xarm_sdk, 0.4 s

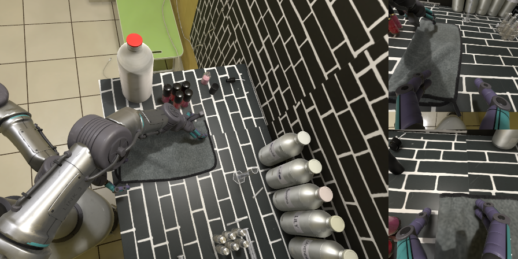R 508 -302 824, 50 -48 -72, -63 -77 8, 62, tips 0 -37 96, 8 36 97, -8 36 97. L 259 -208 871, 52 -59 -61, -74 -67 3, 60, tips 0 36 96, 8 -35 97, -8 -35 97. Camera 192 -315 1545, 38 3 -92, 51 -84 19
right.set_servo_cartesian([507.7, -302.3, 824.4, 173.6, -43.7, -34.6])
right.set_gripper_position(628)
right.move_thumb(0.0, -37.0, 95.9)
right.move_index(7.6, 35.9, 96.8)
right.move_middle(-7.6, 35.7, 96.9)
left.set_servo_cartesian([259.0, -208.0, 871.3, 177.2, -52.0, -45.3])
left.set_gripper_position(611)
left.move_thumb(0.0, 35.8, 95.8)
left.move_index(7.6, -35.3, 96.5)
left.move_middle(-7.6, -35.4, 96.8)

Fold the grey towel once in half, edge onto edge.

right.set_servo_cartesian([510.1, -297.0, 840.6, 175.5, -43.8, -37.2])
right.set_gripper_position(618)
right.move_thumb(0.0, -36.7, 95.9)
right.move_index(7.6, 35.2, 96.5)
right.move_middle(-7.6, 35.8, 96.6)
left.set_servo_cartesian([254.4, -196.5, 897.1, 180.0, -51.8, -48.9])
left.set_gripper_position(616)
left.move_thumb(0.0, 35.7, 95.8)
left.move_middle(-7.6, -35.3, 96.9)
